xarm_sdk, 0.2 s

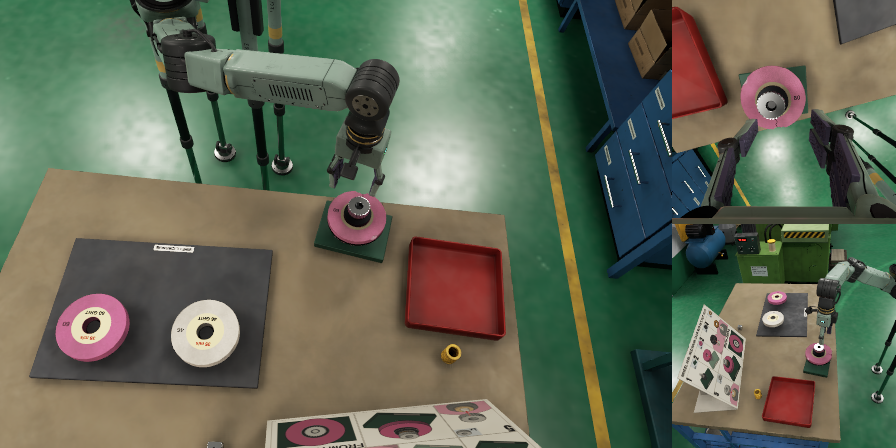R 565 515 179, 0 0 -100, -14 -99 0, 66. Camera 1104 543 951, -49 -5 -87, -22 97 7
arm.set_servo_cartesian([565.1, 514.5, 178.5, 179.7, 0.1, -8.1])
arm.set_gripper_position(468)

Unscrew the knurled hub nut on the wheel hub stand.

arm.set_servo_cartesian([571.1, 521.8, 174.5, 180.2, 0.1, -18.1])
